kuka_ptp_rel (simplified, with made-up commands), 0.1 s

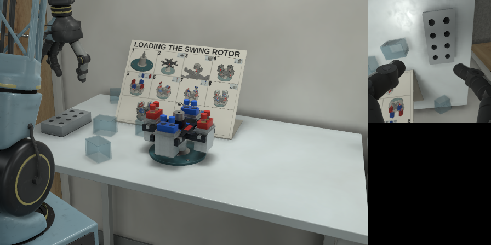R joints -22 15 29 103 -12 61 -44, 485 432 194, 8 1 -100, -16 99 0, 78, tips 0 -52 176, 30 125 157, 0 50 178, -30 125 157. Torso joints 322. Base. Camera -213 -663 514, 70 61 -36, 67 -74 3

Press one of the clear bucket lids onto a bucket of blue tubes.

PTP_REL {A1 -0.25, A2 2.06, A3 0.46, A4 -2.20, A5 -1.21, A6 0.33, A7 -3.05}
GRIP(78.4)
